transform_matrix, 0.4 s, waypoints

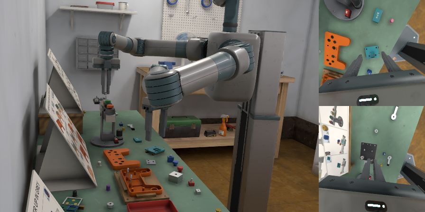R 608 -157 184, 0 -1 -100, -98 -21 0, 12. L 373 187 73, 0 0 -100, -72 -70 0, 74. Base. Camera 478 1505 503, -8 -97 -22, -100 7 6
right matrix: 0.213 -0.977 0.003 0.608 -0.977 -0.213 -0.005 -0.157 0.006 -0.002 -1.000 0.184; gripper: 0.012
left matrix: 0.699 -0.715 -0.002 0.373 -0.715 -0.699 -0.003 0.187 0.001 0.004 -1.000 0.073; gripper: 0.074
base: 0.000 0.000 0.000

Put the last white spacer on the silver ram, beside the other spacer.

right matrix: 0.213 -0.977 0.003 0.606 -0.977 -0.213 -0.004 -0.158 0.005 -0.002 -1.000 0.182; gripper: 0.000
